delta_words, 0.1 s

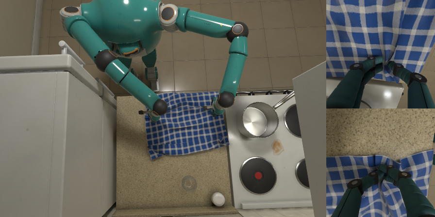R -72 1135 182, -21 98 0, -13 -3 99, 0, tips 0 -1 143, 12 3 148, -12 15 142. L 270 1135 213, 0 100 -1, -13 1 99, 9, tips 0 25 145, 12 -2 147, -12 -2 147. Camera 1152, -1 98 19, 100 1 0

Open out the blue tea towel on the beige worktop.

R down 4 away 1 tipaway 0t500523484i500474485m500493498 L right 1 down 5 away 2 tipaway 0 close 9t500476490i500516490m500515490
